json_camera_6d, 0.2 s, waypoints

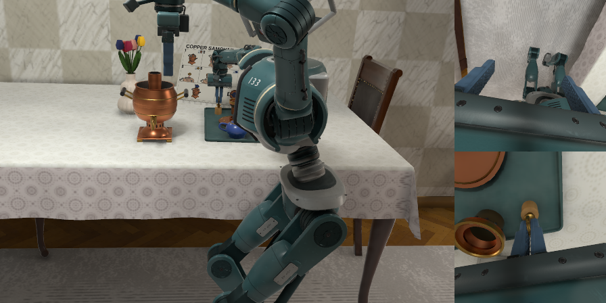R -39 -240 2272, -5 88 46, -100 -2 -7, 4. L -135 -200 1128, -5 93 37, -10 -37 92, 110. Base. Camera 1466, 5 -93 -37
{"right": {"position": [-0.039, -0.240, 2.272], "rotation": [0.050, 0.467, -0.883, -0.998, -0.020, -0.067], "gripper": 0.004}, "left": {"position": [-0.135, -0.200, 1.128], "rotation": [-0.994, -0.008, -0.107, -0.096, -0.371, 0.924], "gripper": 0.110}, "base": [0.000, 0.000, 0.000]}

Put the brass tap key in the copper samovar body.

{"right": {"position": [-0.038, -0.251, 2.267], "rotation": [0.049, 0.467, -0.883, -0.998, -0.020, -0.066], "gripper": 0.004}, "left": {"position": [-0.136, -0.200, 1.128], "rotation": [-0.994, -0.008, -0.107, -0.096, -0.371, 0.924], "gripper": 0.110}, "base": [0.000, 0.000, 0.000]}
